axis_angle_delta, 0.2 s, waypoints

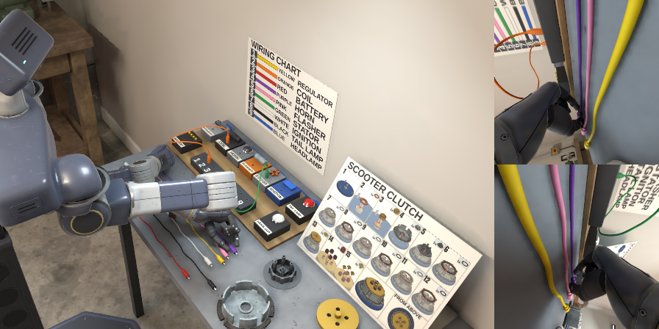R 459 -214 9, 1 -84 -54, 100 -2 5, 7, tips 13 31 124, 15 63 126, 6 44 74, -10 41 66, -21 39 59. L 454 241 10, 3 84 -54, -100 1 -5, 6, tips 13 -32 124, 15 -63 125, 7 -43 75, -10 -41 66, -21 -39 59. Base. Camera -101 -1022 1114, 46 62 -63, 82 -57 4

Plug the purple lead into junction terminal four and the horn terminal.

right position: 0.0 0.0 -0.4; rotation: 0.71 0.67 0.20 0.7; gripper: 0.0; thumb: 0.3 0.3 0.1; index: 0.1 -0.6 0.0; middle: 0.0 0.0 -0.1; ring: 0.0 0.0 0.0; little: 0.0 0.0 0.0
left position: 0.0 0.0 -0.3; rotation: -0.51 0.85 0.15 0.3; gripper: 0.3; thumb: 0.3 -0.3 0.0; index: 0.0 0.4 0.0; middle: 0.0 0.0 0.0; little: 0.0 0.0 0.0
base: 0.0 0.0 0.0
